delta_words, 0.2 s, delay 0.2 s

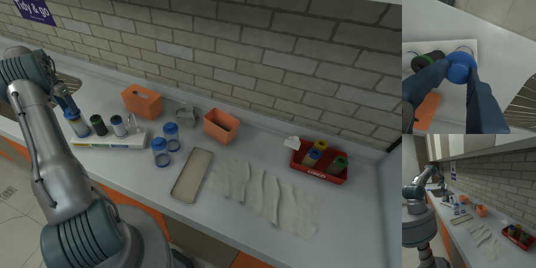R -625 693 740, -1 100 0, -93 0 37, 40. Base. Camera 901, 1 76 65, 100 -1 0

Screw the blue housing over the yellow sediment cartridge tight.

R right 7 down 1 away 8 cw 27 tipright 1 close 9 B500500500
